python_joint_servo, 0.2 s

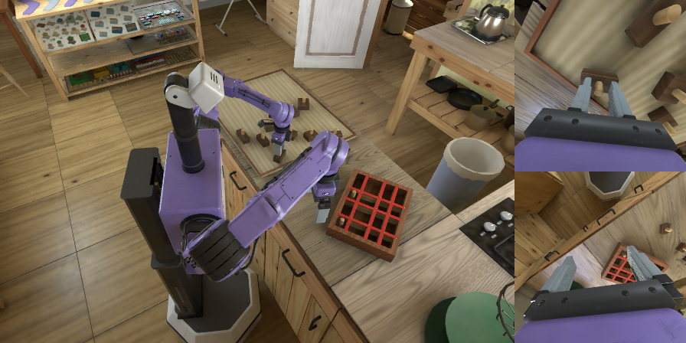R joints 170 31 41 106 4 -107 77, 392 -161 336, 0 0 -100, 0 100 0, 94. L joints 147 86 30 130 -57 -104 43, 377 333 61, 0 0 -100, 53 85 0, 34. Torso joints 759. Base. Camera 180 -664 1067, 6 66 -75, 100 -10 0
right.servo_j([2.966, 0.542, 0.719, 1.845, 0.071, -1.863, 1.344])
right.gripper.move(0.094)
left.servo_j([2.565, 1.509, 0.527, 2.276, -0.999, -1.813, 0.752])
left.gripper.move(0.034)
torso.move(0.759)
base.move(0.000, 0.000, 0.000)

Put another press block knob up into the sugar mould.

left.servo_j([2.564, 1.507, 0.527, 2.275, -1.000, -1.811, 0.751])
left.gripper.move(0.028)
